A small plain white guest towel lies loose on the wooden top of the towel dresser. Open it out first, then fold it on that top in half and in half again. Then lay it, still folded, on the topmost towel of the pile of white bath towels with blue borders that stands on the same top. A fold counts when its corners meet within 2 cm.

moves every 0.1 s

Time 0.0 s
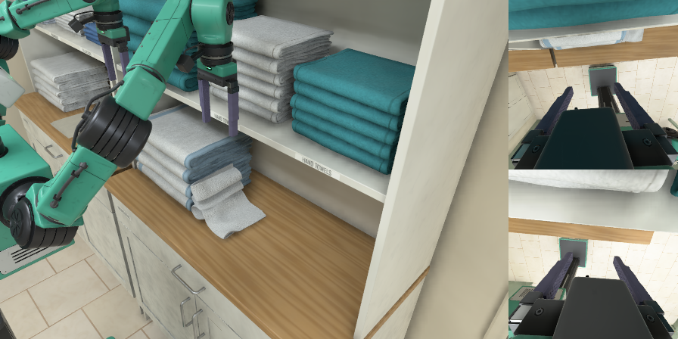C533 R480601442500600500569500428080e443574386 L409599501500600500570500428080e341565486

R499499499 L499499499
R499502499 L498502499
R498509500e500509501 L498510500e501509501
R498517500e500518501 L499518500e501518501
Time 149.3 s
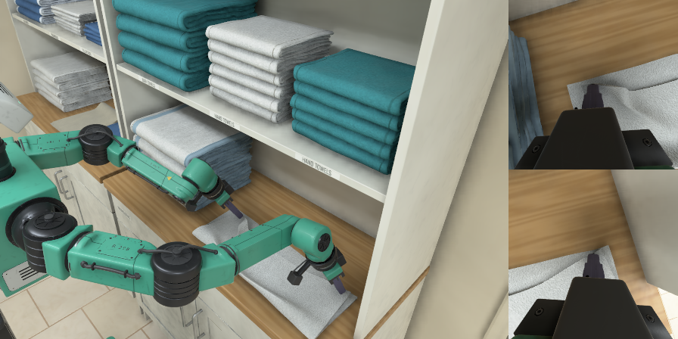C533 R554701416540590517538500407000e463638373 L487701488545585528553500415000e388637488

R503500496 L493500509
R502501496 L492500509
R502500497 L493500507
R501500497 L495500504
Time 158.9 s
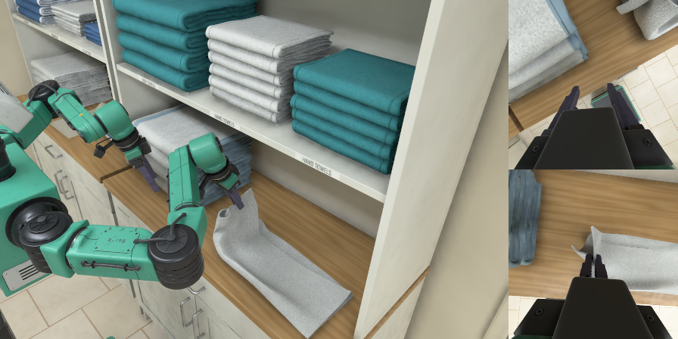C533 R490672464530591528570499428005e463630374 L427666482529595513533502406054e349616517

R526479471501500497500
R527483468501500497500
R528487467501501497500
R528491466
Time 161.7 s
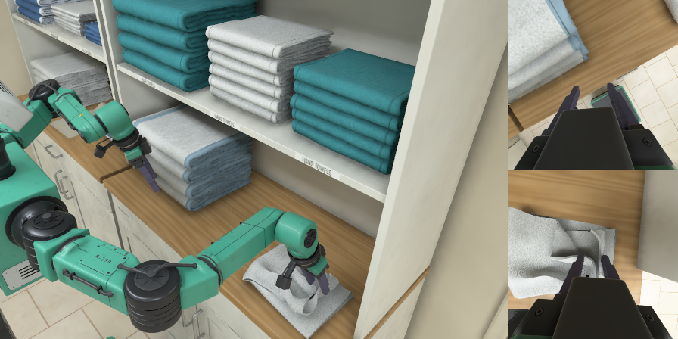C533 R538691410530593522569495427049e457634357 L428666482529595513533502406054e349616517

R503499496
R504499495
R506498492499500500500
R508497490498500499500
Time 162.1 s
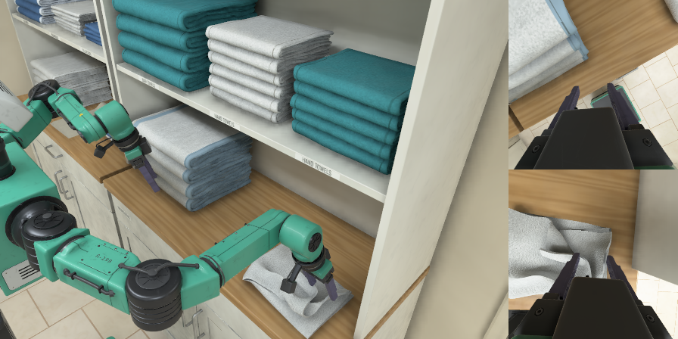C533 R541691408530593521569494428052e457634358 L427666482529595513533502406054e349616517

R509494490498500498500
R507490490
R503485493499500499500
R498481496
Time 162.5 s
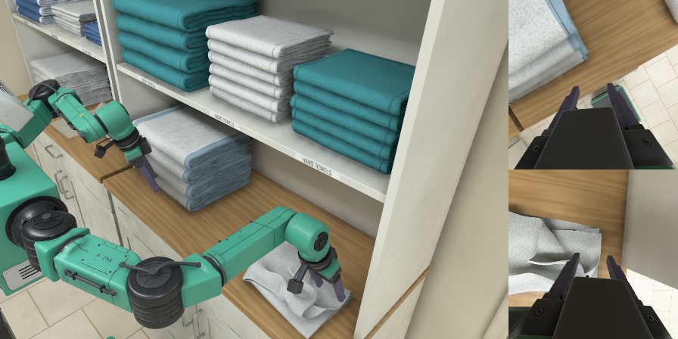C533 R544687404532593520569492428052e458634358 L428666482529595513533502406054e349616517

R492479502
R487478506
R483480511501500501500
R481483514
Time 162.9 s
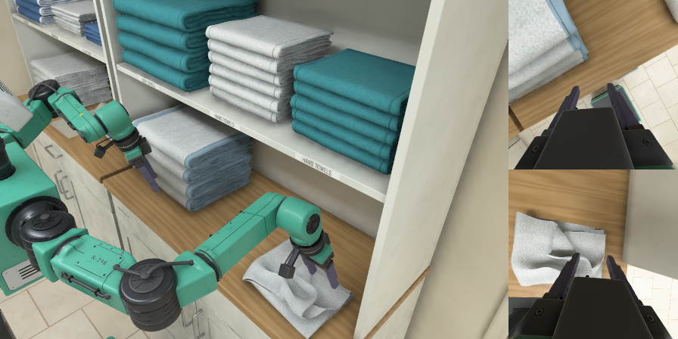C533 R539679407532593520569492428052e457632356 L427666482529595513533502406054e349616517

R487490509501500501500
R494496503
hold
hold
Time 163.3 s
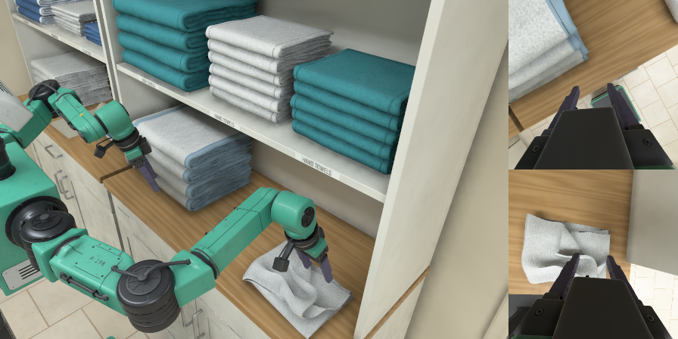C533 R536677409531593521568493427052e456632355 L428666482529595513533502406054e349616517

R494502506497488500496
R489505511493477499493
R488506512491472499500
R488506512492472499497
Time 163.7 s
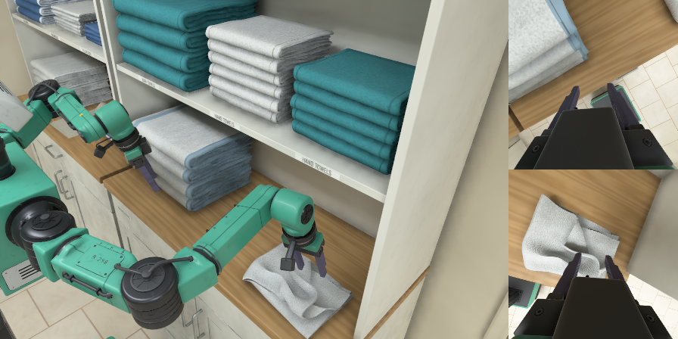C533 R533679413525595521588487454042e457632357 L427666482529595513533502406054e349616517

R488506512492472499500
R488505512492472498497
R488505511492472499500e504497509 Le501500499
R487506511492472499497
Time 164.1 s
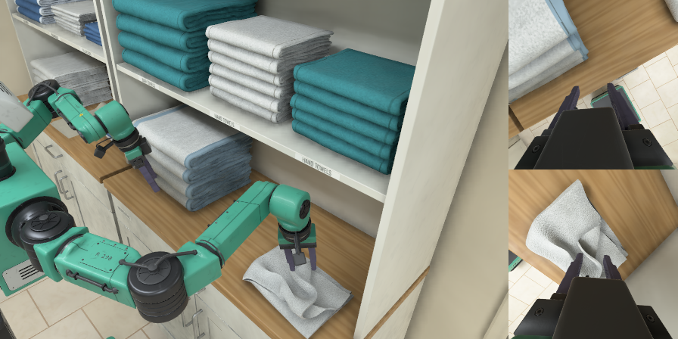C533 R528683418518597518598482496036e459632360 L427666482529595513533503406054e349616517

R488505511492472499500
R489505511492474499500
R493503507495484499500
hold
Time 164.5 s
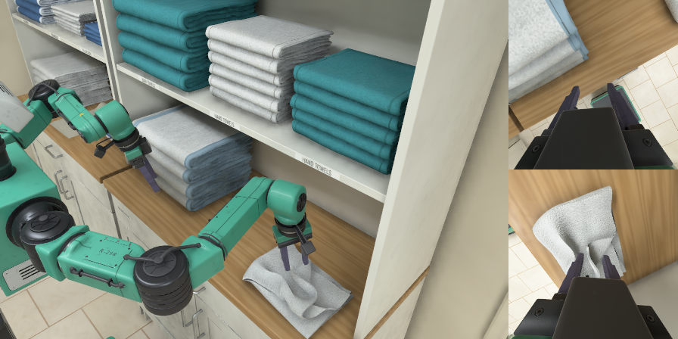C533 R525685422515598514595482527036e460632363 L428666482529595513533502406054e349616517

hold
R499498499500500500500
hold
hold
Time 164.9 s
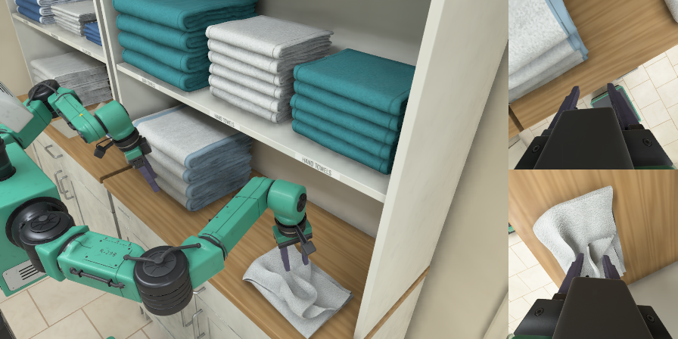C533 R525685422515598514595482527036e460632363 L427666482529595513533503406054e349616517

R497507501498495501496
R496516501496490502500
R496519501495490502500
R497518501496493501500
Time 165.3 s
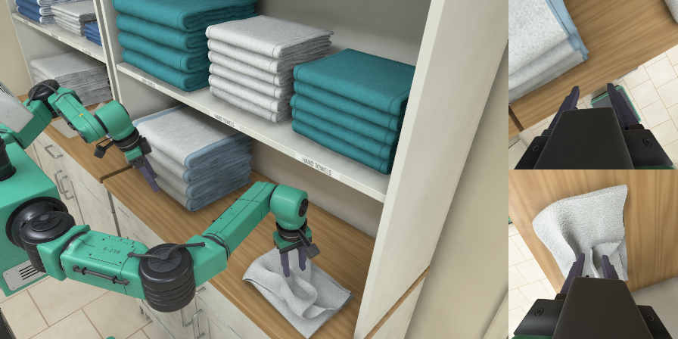C533 R524691422511599510591486539032e461633366 L428666482529595513533502406054e349616517

R498517500497497501500
R498515500498499501500
R498508500499500501500
R499502500
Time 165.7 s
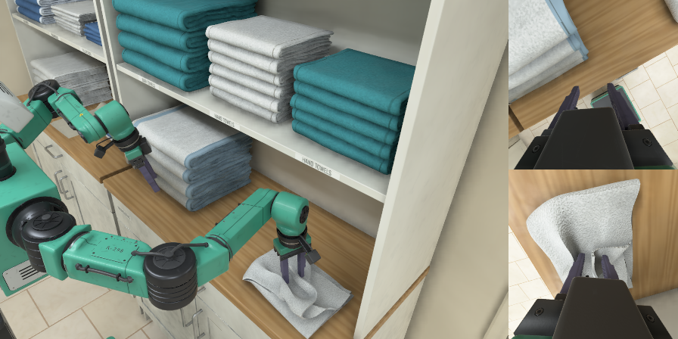C533 R524697422509599508591489541032e462635368 L428666482529595513533502406054e349616517

hold
R499498500500500500490
hold
R498498501500500500497
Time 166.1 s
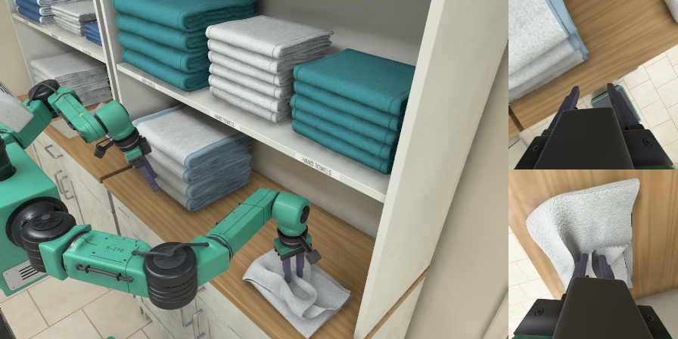C533 R524697422508599508591489541021e462635368 L427666482529595513533502406054e349616517

hold
hold
R499499500500500499490
hold
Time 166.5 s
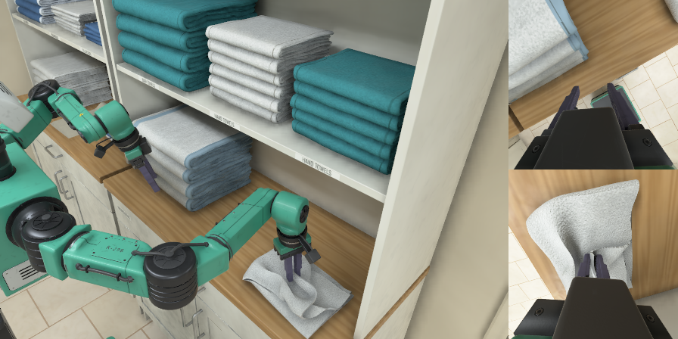C533 R524697422509599508591489541011e462635368 L427666482529595513533502406054e349616517

R499498499
hold
R499498500500500500495
R499498500500500500495
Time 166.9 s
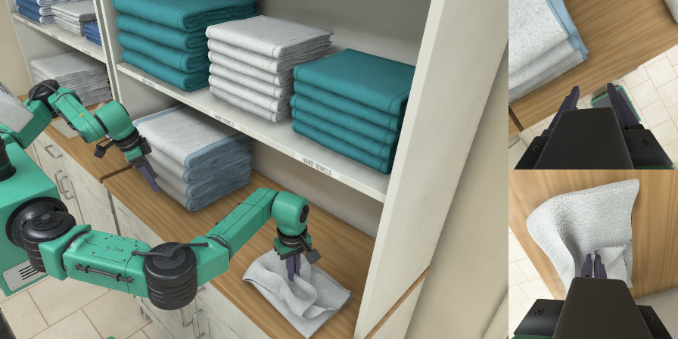C533 R524696422509599508591489541003e462634368 L427666482529595513533502406054e349616517

hold
hold
R498499500
hold
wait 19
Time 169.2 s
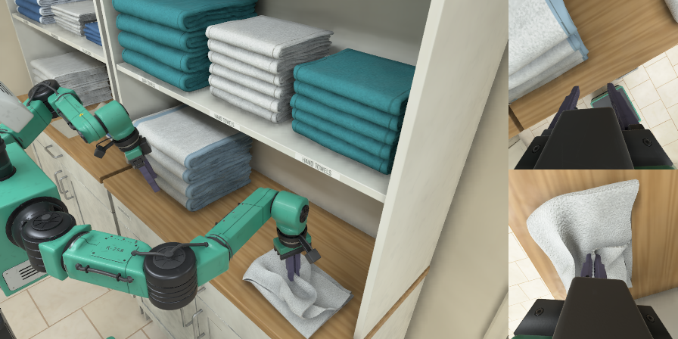C533 R524696422509599508591489541003e462634368 L427666482529595513533502406054e349616517

hold
hold
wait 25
R503488500503506499500
R508478499506513498500
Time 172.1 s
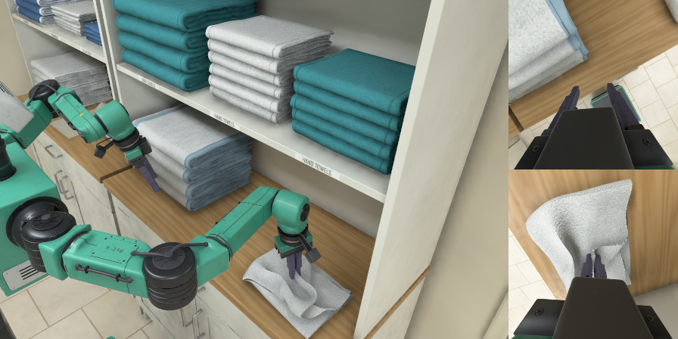C533 R525693422510599510593487535003e462634368 L428666482529595513533502406054e349616517

R512476498507516497500
R513480497507518497500
R514485497507519497500
R516488497508521497500
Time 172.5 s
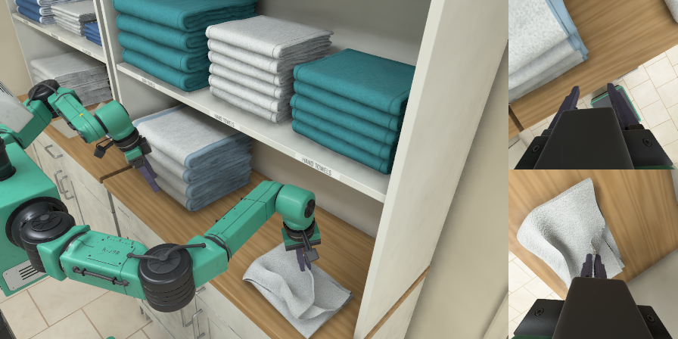C533 R532686421518597517598481507003e461633366 L427666482529595513533502406054e349616517

R517491496508522497500
R518494495509523497500e499497499 Le500500500
R518498495509523497500
R518501495509523498500
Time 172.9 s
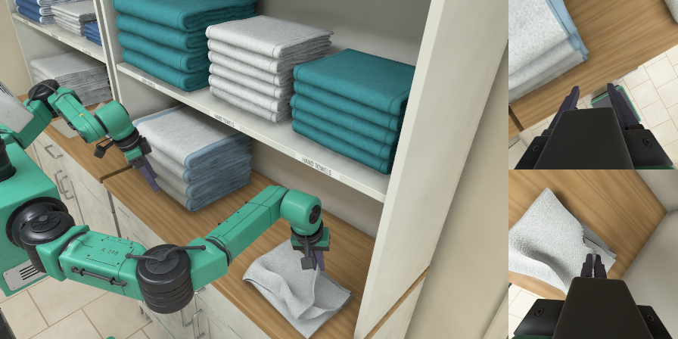C533 R540685419528594522593479471003e461632365 L427666482529595513533502406054e349616517

R518505495508524499500
R518508495508524500500
R517511495508524500500
R516512495507522500500
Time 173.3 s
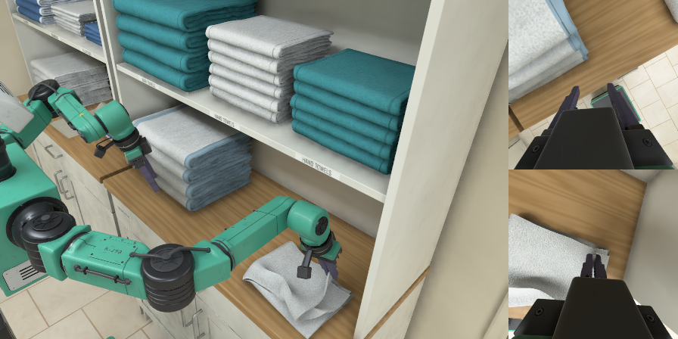C533 R548689417535591521577485438003e461634367 L428666482529595513533502406054e349616517

R509508496505513500500
R502502498502505500500
hold
hold
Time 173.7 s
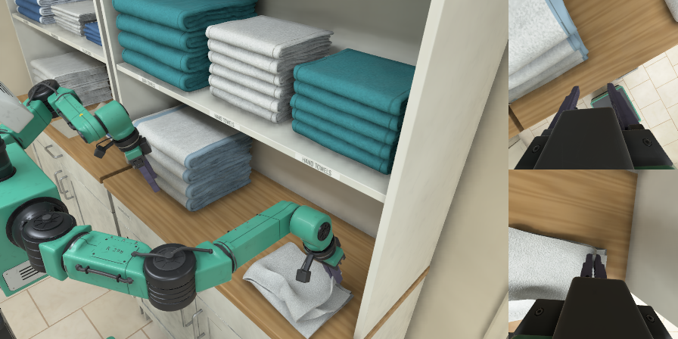C533 R550691416536591521572487432003e462635368 L427666482529595513533502406054e349616517

R499498500
hold
R500501499
R501506496500501500500
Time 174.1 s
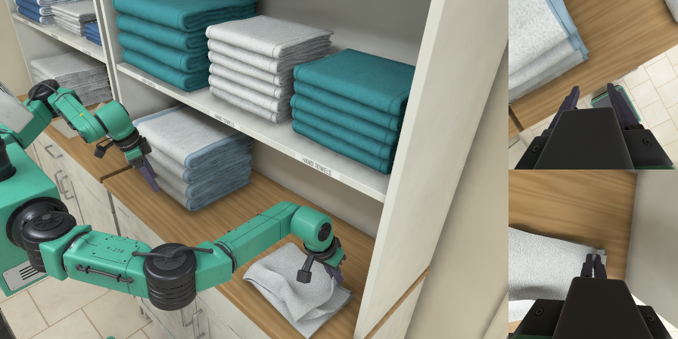C533 R550691416536591521572487432003e462635368 L427666482529595513533502406054e349616517

R502510493500502500500
R502511492500503499500
R502507493500502499513
R501501496
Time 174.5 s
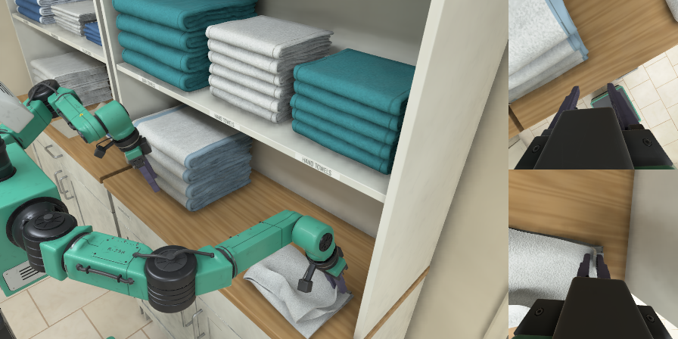C533 R552695413537591520570487430016e462636368 L428666482529595513533502406054e349616517

R501496498500500500521
R501495498
R501495497500500500517
R501495497
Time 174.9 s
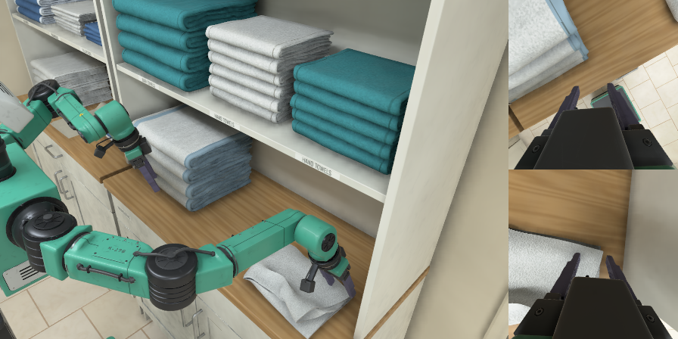C533 R553694412537591520570487430050e462636369 L427666482529595513533502406054e349616517

R499490497
R494482497500501500500
R489478498500501501500
R484480500500501503500
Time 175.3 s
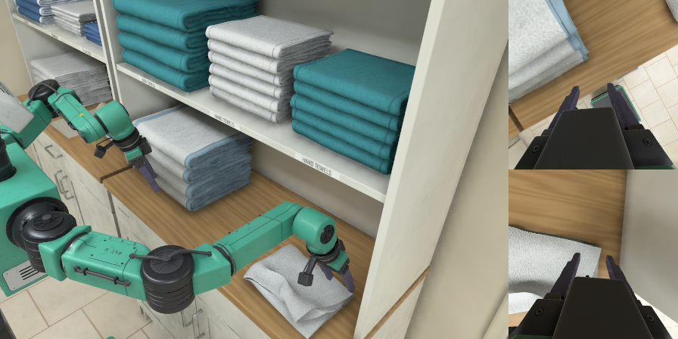C533 R550687411536591520569488429050e461634366 L427666482529595513533502406054e349616517

R480483501500501504500
R477485502501501504500
R481489502501501504500
R489494501
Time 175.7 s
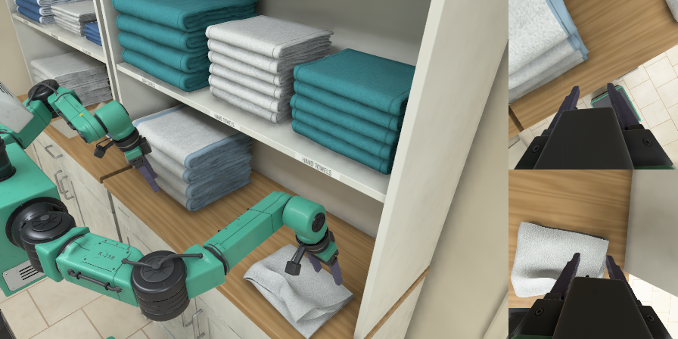C533 R543682411532593520569492428050e459633362 L427666482529595513533502406054e349616517

hold
hold
hold
R498499500500500500491 L522505482498504493488
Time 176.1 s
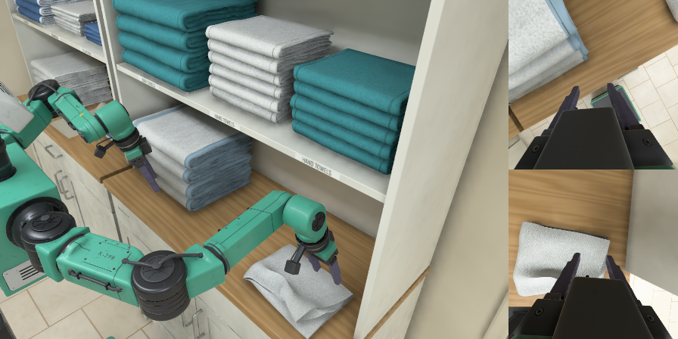C533 R543682412531593520569492428050e459633362 L429666481530594512533502406054e349616517

R498499500500500500482 L546511463496508485476
L557515455495510482500
R499500499500500500491 L557514455494511482489
R495500499499500501500 L555513456494511482500
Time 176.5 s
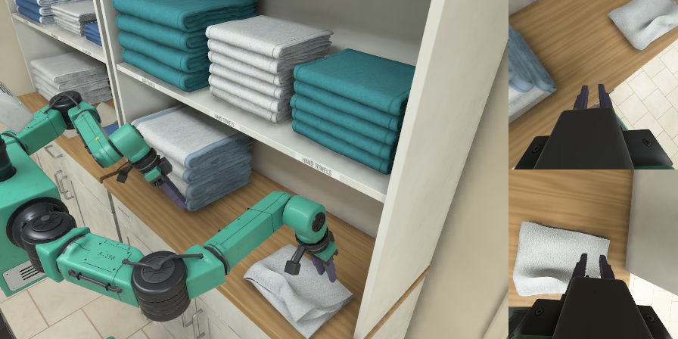C533 R542682411531593520569492428023e459633361 L453673463552585500518489402019e363623513

R490500497499500502494 L553511456494510483494e532522482
R484501495498500504500 L552510458494509485500e531522479
R480502493498500505493 L552510459493509487496e530522476
R477503492497500507500 L551511460493509488500e528523472
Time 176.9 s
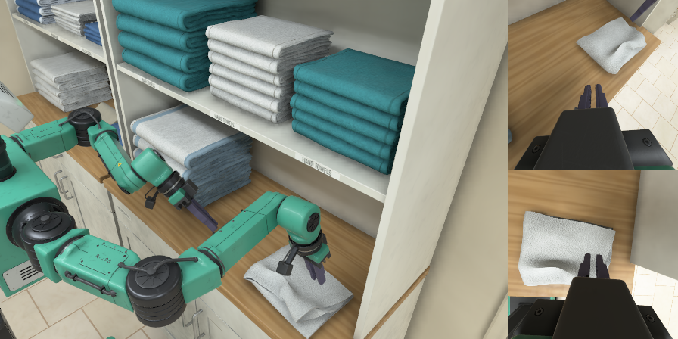C533 R536684409526595517569494428010e458633359 L476678446566573485502478402008e377632504

R475504492497500508497e496497493 L550510462493508488500e527523469
R475504492497500507500 L548510464494508489500
R476505492498499507495 L544510466494508490492
R480510493498499506500 L535514472495506492500
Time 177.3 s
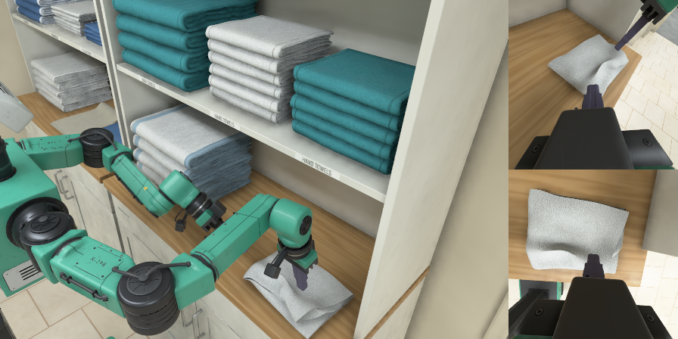C533 R526686405516598514570499428000e456632355 L496683431572563471488471405000e388640489

R486512495498500504500 L526518480496504494500
R490515498499500503500 L515520489498502496500
R494517499 L506520495499501497500
R497517500 L501518499
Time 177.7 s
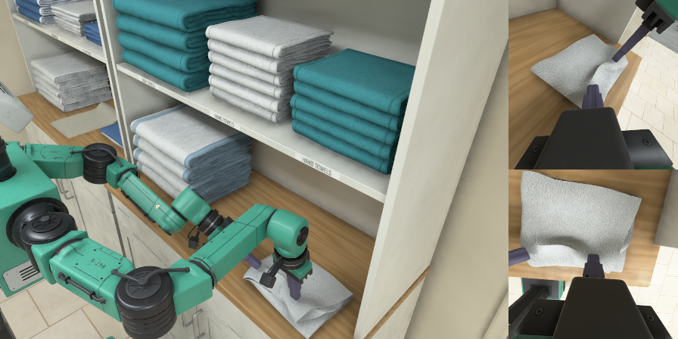C533 R523694404513598512570500428000e455633353 L502692426574559467484469406000e391647479

R498516500 L500516500
R499515500 L499514500
R499514499 L498512500
R502508495 L498508500
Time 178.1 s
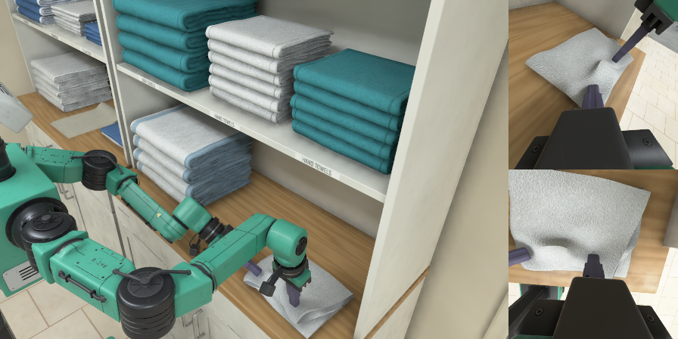C533 R523699404513598513570500428000e455634354 L502698426575558467483469406000e390651477

R504504491
R506504489
R507503487
R508503486
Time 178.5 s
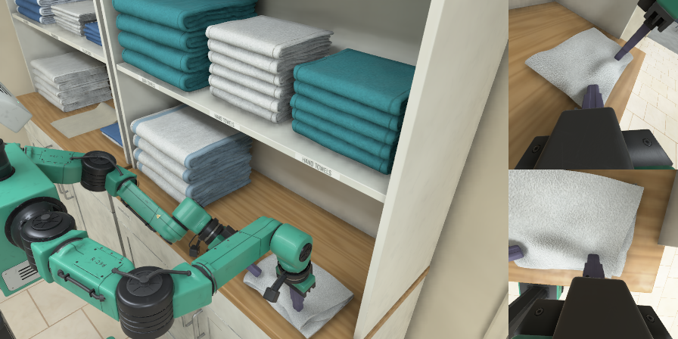C533 R526699401512598513570501429000e455634354 L502698426575557467483469407000e390652476

R508503486
R508502486
R507502486
R507502487
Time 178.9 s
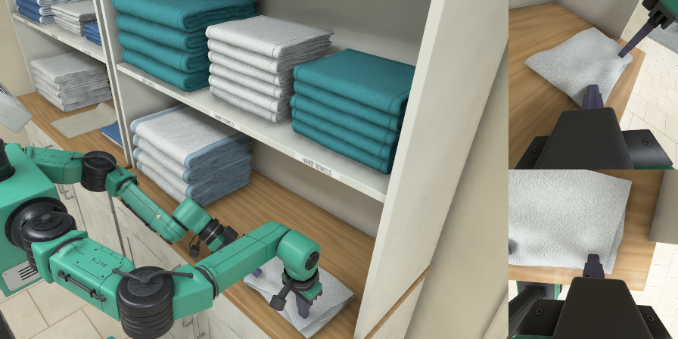C533 R529700396512598513570501428000e455634354 L502698426575558467483469407000e390652476

R507502487
R507501487
R506501488
R504501491
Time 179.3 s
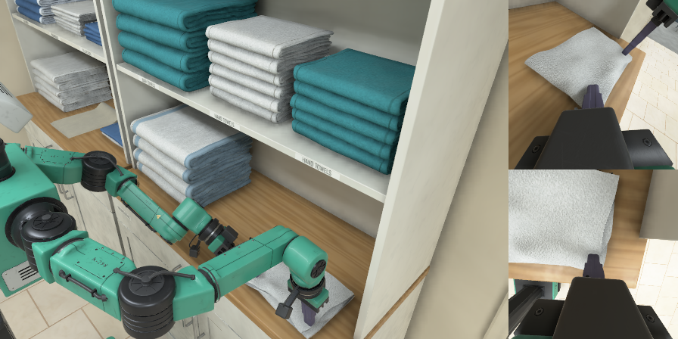C533 R531700392512598513570501428000e455635354 L502698426575558467483469407000e390652476

hold
hold
hold
R500492499
R499485500
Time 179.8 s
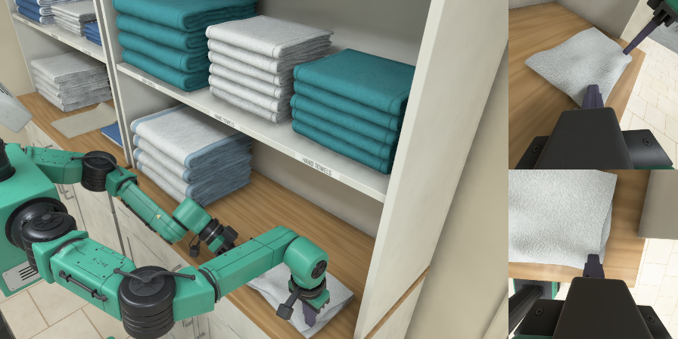C533 R531699391512598513570500428000e455634354 L502698426575558467483469407000e390652476

R493486507
R487491514499500500500
R483495519
R482499519
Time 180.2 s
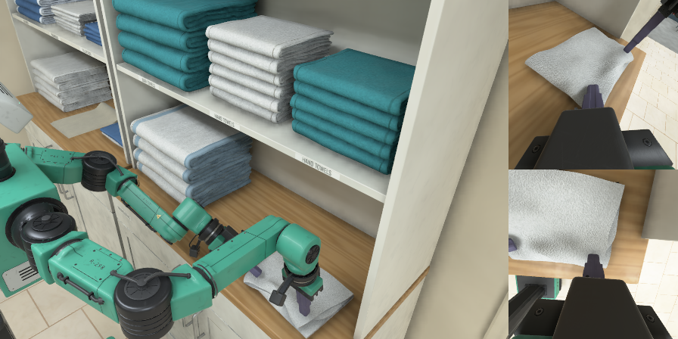C533 R527695396513598512570499428000e454634353 L502698426575558467483469406000e390652477

R486504514
R491508509
R495511504
R498512501
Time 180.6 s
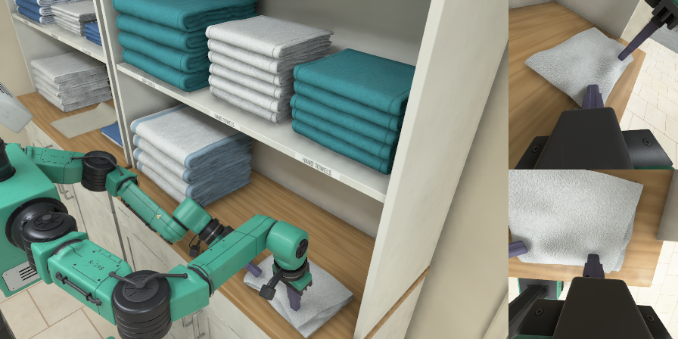C533 R523698401513599512570499428000e454634352 L502698426575558467483469406000e390652477

R501508496
R504503491
R506502487
R507502485
